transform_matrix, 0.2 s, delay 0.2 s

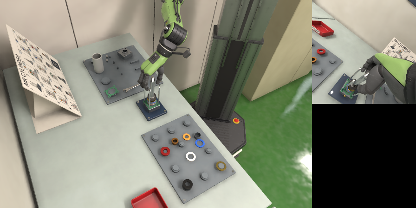R 398 -384 149, 1 -1 -100, 67 -74 1, 40, tips 14 19 124, 24 74 125, 6 74 126, -10 41 66. Base. Camera 1102 -274 881, -63 -8 -77, -16 99 3
matrix: 0.740 0.673 0.008 0.398 0.673 -0.740 -0.008 -0.384 0.001 0.012 -1.000 0.149; gripper: 0.040; thumb: 0.014 0.019 0.124; index: 0.024 0.074 0.125; middle: 0.006 0.074 0.126; ring: -0.010 0.041 0.066
base: 0.000 0.000 0.000

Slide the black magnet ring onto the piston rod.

matrix: 0.843 0.538 0.009 0.398 0.538 -0.843 -0.009 -0.383 0.003 0.012 -1.000 0.201; thumb: 0.015 0.020 0.124; middle: 0.006 0.074 0.125
